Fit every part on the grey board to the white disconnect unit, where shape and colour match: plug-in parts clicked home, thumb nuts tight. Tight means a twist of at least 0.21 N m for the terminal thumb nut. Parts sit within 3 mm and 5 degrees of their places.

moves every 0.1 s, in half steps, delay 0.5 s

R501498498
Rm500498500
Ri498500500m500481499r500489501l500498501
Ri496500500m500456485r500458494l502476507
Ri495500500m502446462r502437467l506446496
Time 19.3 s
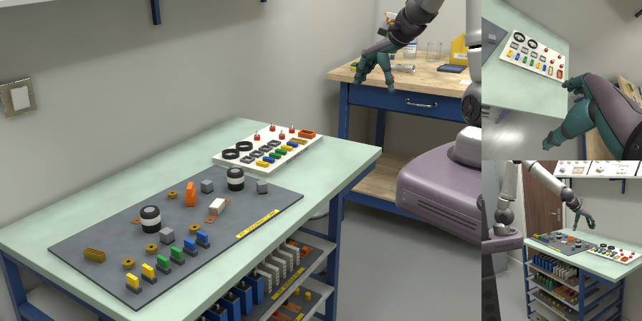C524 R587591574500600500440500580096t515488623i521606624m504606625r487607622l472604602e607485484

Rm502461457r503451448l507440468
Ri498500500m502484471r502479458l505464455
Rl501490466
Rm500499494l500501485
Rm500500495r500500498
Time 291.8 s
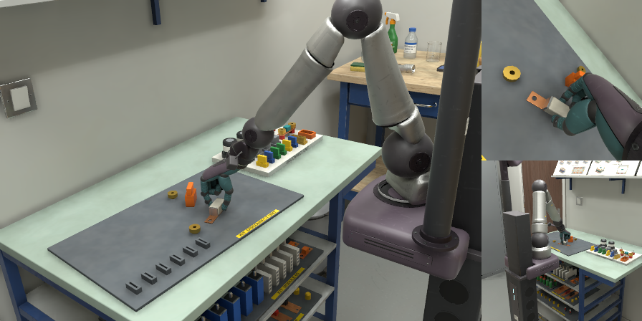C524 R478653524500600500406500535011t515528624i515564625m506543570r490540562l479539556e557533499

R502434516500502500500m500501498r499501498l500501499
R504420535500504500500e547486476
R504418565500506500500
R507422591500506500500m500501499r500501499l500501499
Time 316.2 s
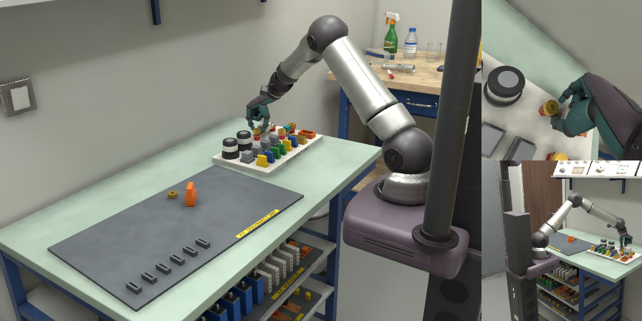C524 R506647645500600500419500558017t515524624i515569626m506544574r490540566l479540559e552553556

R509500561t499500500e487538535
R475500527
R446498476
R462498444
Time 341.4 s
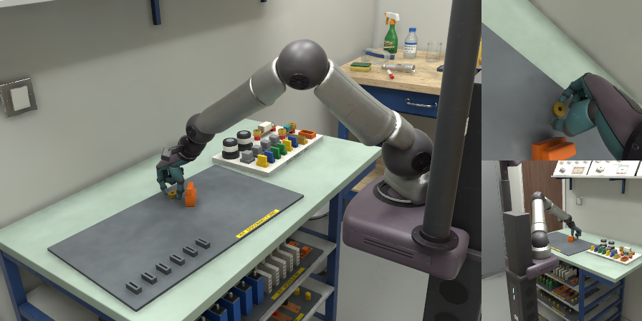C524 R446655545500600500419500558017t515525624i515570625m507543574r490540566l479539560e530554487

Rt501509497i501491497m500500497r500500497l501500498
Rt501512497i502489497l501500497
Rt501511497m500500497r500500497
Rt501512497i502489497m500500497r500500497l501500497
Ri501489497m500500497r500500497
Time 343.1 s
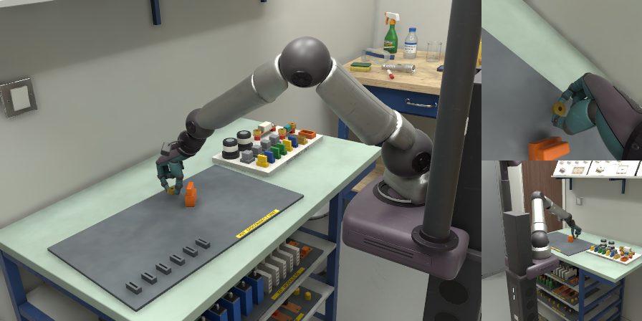C524 R446650545500600500419500558010t515529624i516565625m507544564r490541557l479540552e532552487

R578484614e528474577
R579494616e525482579
R579496616
R578498614
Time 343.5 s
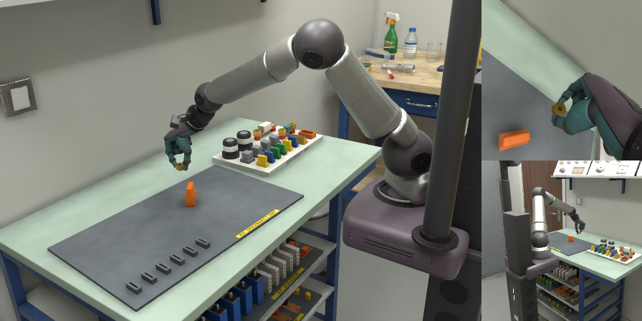C524 R453636556500600500419500558011t515529624i515565625m507545563r490542556l478541551e539545493

R578498614
R579498616
R579498616
R579498616e510512573
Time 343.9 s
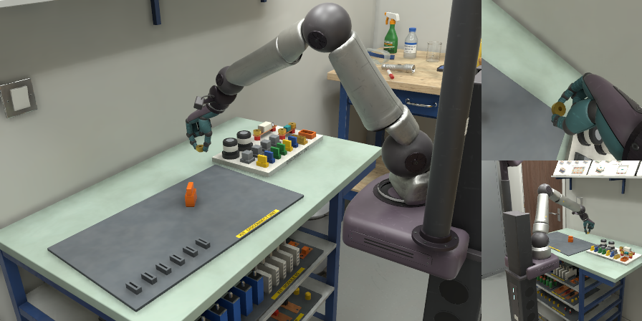C524 R466632576500600500419500558011t515529624i515565625m507545563r490542556l478542551e544540506

R578498614e506516571
R576498616e508520572
R578498614e510524575
R579498616e512530579
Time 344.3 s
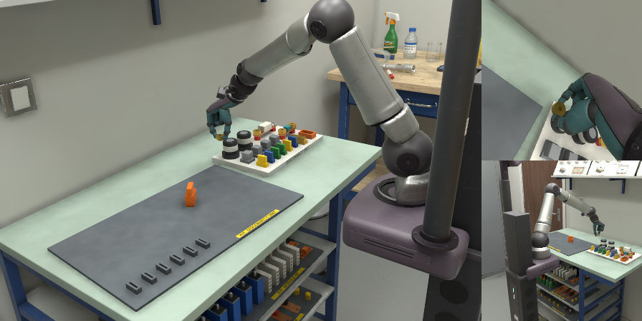C524 R480632597500600500419500558011t515529624i515565625m507545563r490542556l478542551e548538520

R579498616e512534579
R578500614e515540582
R576500613e516544583
R573508608e518548582
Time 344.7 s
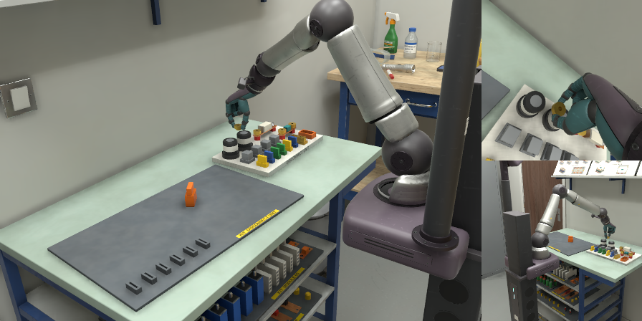C524 R493632618500600500419500558011t515529624i515565625m507545563r490542556l478542551e550541533

R567516597e518552579
R554530577
R539538554
R523534530
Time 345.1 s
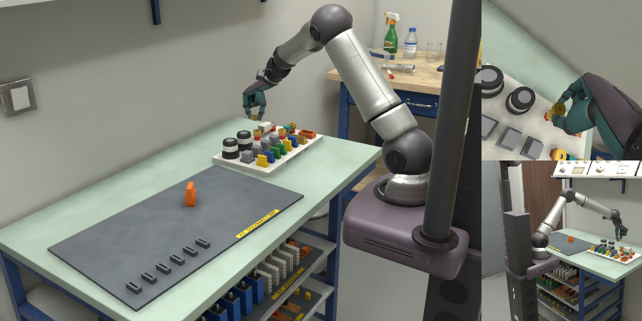C524 R507632639500600500419500558011t515529624i515565625m507545563r490542556l478542551e553546547

R510520513
hold
hold
hold
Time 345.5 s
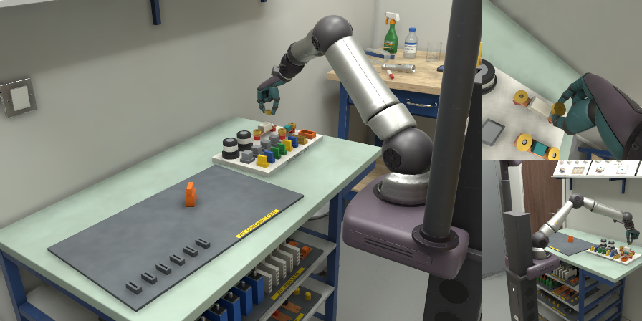C524 R519635657500600500419500558011t515529624i515565625m507545563r490542556l478542551e556555561

hold
hold
R500498497
hold
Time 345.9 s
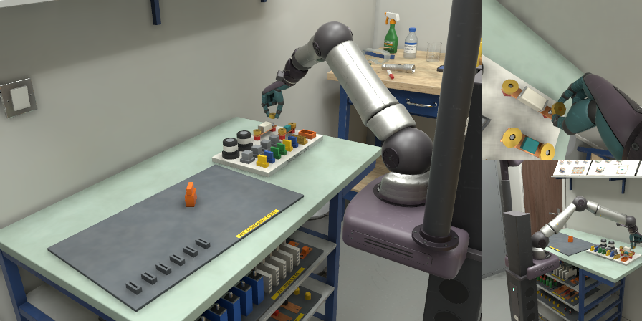C524 R521640661500600500419500558011t515529624i515565625m507545563r490542556l478542551e557559565

hold
R500510497
R503520498
R502524499
R501516502
R500510503
R501510504
R501510502
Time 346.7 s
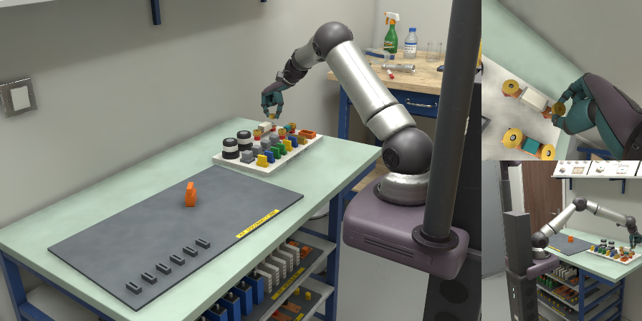C524 R521641661500600500419500558011t515529624i515565625m507545563r490542556l478542551e557559565

R500508497
hold
hold
R500498497
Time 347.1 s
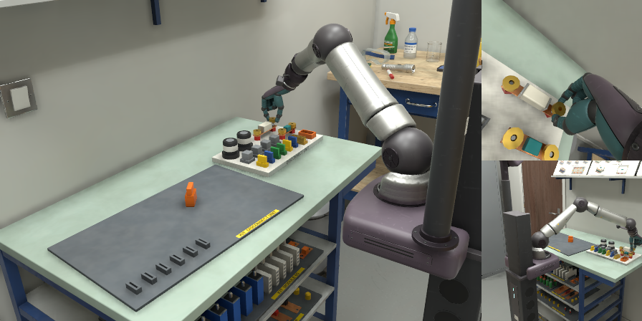C524 R521644661500600500419500558011t515529624i515565625m507545563r490542556l478542551e557560566

hold
hold
Rt500506499i500494499
R502498499t501500500i500499500
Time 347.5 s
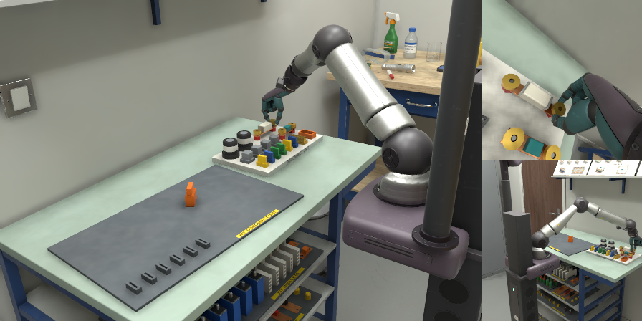C524 R521646661500600500419500558011t515529624i515565625m507545563r490542556l478542551e557561567

Rt500498500i500502500
Rt500497500i501503500
hold
Rt500498500i500501500m500500501
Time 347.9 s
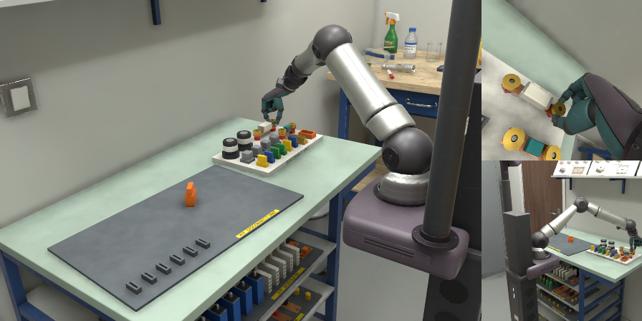C524 R521646661500600500419500558011t515529624i515565625m507545563r490542556l478542551e557561567

Rm500499505r500498503l500499501
Rm500500506r500498506l501498505
R500500487i500501500m499500506r500499505l501499504
R499502466m499500506r500500503l501499506
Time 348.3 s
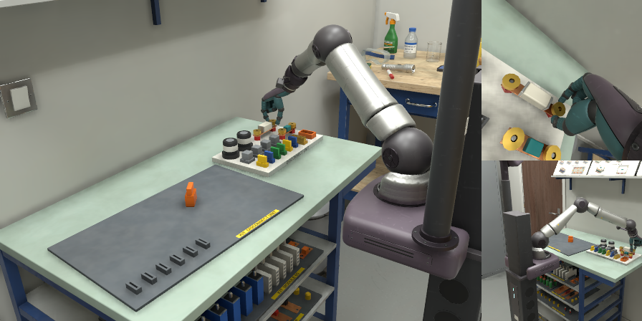C524 R521646661500600500419500558015t515526624i516568625m507545563r490542556l478542551e557561567

R511502474m500500502r500500502
R530502512m500500502r500500502l500499504
R529500548m500500502r500500502
R505500559500502500500i499497499r500500502l500500501
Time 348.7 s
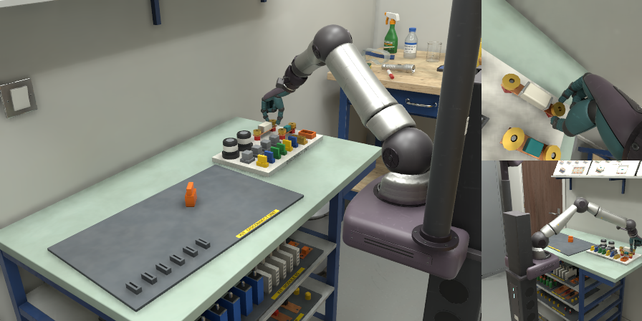C524 R521646661500600500419500558017t515525624i515569625m507544568r490540560l478540554e557561567

R474500525i499494499r500500502
R449498476i500498500e469500483
R462498444r500500501e474472462
R494498436e492458460
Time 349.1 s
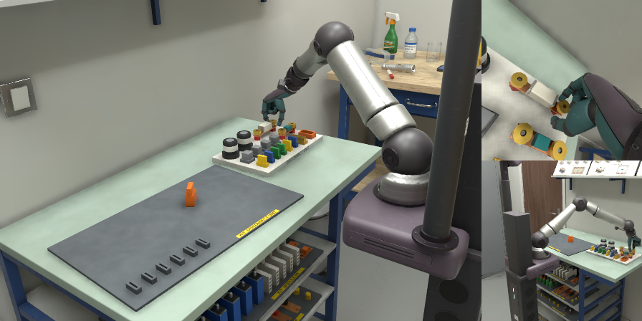C524 R523646660500600500418500558019t515525624i516573626m506544572r490540563l479539559e558559565

R530498470t505505500e512472483
R556498520m500500501e523504517
R540500552
R508500560t499500500
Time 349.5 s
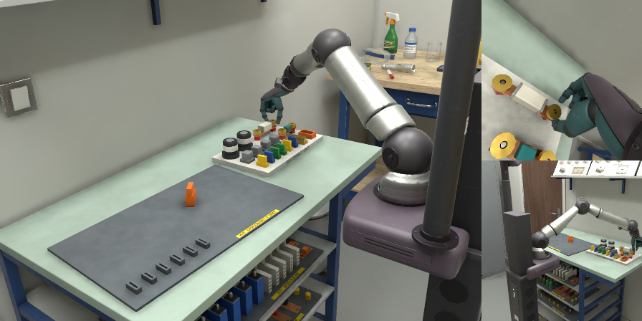C524 R520647663500600500419500559021t510521625i515569625m506544573r490540565l478539560e557564569

R472500526i499495499
R446498476i499499500
R462498444
R497498437t504502500
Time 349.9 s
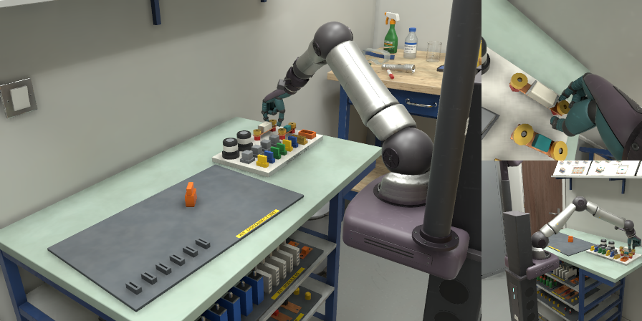C524 R523646660499600500419499558019t516525625i516573626m506544574r490540566l478539560e557559565

R528498468t507506500
R556498520t502503500
R540498552t500501500
R508500560
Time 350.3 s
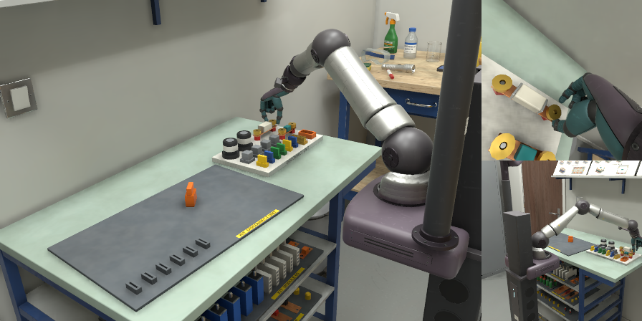C524 R519647663500600500419500559021t509520625i515569626m506543574r490540566l478539560e556564569

R471500525i500495499e479534516
R446498476e467500483
R462498444e475470461
R497498437i500501500
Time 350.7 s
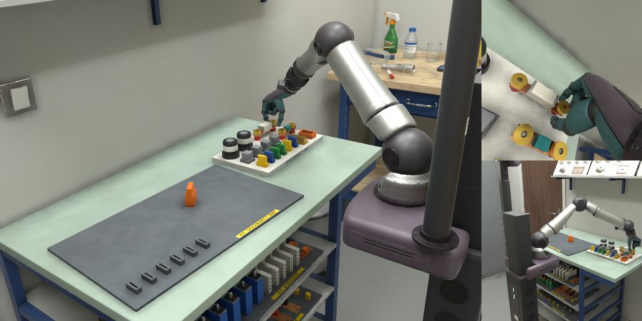C524 R523646660499600500419499558019t516525625i515573626m506544574r490540566l478539560e558559565

R530498470t506506499i500501500
R553498520t502502499
R539500551
R508500560i500498500
